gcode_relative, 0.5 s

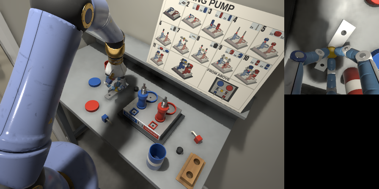R 535 136 35, 0 0 -100, 14 99 0, 14, tips 0 -13 144, 14 7 145, -14 8 144. Base. Camera 105 -231 589, 61 32 -73, 54 -84 8

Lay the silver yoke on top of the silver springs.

G91 G1 X0.2 Y0.0 Z28.2 A0.0 B0.0 C0.0 S0.0
M100 (middle) 1.1 -1.1 -0.6
